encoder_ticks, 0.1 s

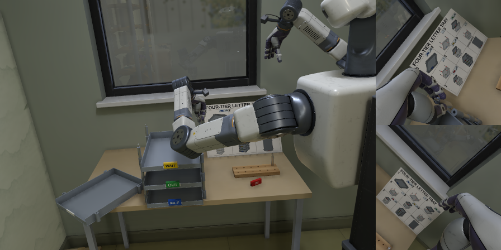R joints 95 12 -50 81 51 -112 50, 608 -47 553, 0 0 -100, 100 0 0, 96, tips 15 -12 123, 21 106 124, 4 106 125, -13 107 122, -28 104 102. L joints 55 36 -25 74 66 -80 -28, 681 285 292, 6 -3 -100, -74 67 -7, 5, tips 16 -35 125, 24 -56 125, 6 -55 125, -10 -43 56, -22 -41 51. Torso joints 755. Base. Camera -579 564 761, 92 -16 -36, -20 -98 -8
3131,2188,1476,2970,2632,777,2614,96,15,-12,123,21,106,124,4,106,125,-13,107,122,-28,104,102,2675,2452,1758,2890,2796,1138,1731,5,16,-35,125,24,-56,125,6,-55,125,-10,-43,56,-22,-41,51,755,0,0,2048

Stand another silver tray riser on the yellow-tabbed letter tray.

3131,2188,1476,2970,2632,777,2614,96,15,-12,123,21,106,124,4,106,125,-13,107,122,-28,104,102,2671,2453,1759,2871,2797,1149,1710,0,15,-44,122,23,-53,124,6,-50,123,-10,-43,56,-22,-42,51,755,0,0,2048
